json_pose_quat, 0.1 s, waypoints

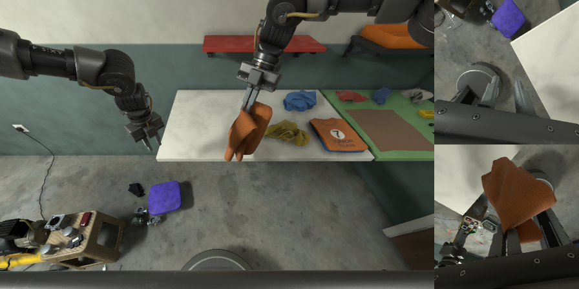R 536 -92 1103, -24 27 -93, -54 -84 -10, 5. L 522 242 944, 0 0 -100, 73 -69 0, 28. Base. Head 0 49. Camera 129 0 1393, 66 0 -75, 0 -100 0
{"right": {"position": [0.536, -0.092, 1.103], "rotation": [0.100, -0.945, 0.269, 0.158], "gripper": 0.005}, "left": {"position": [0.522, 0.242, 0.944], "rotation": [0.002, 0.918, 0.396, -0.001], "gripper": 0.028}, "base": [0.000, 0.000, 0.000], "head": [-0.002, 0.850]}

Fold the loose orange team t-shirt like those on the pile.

{"right": {"position": [0.521, -0.115, 1.105], "rotation": [0.050, -0.976, 0.131, 0.167], "gripper": 0.000}, "head": [-0.005, 0.849]}
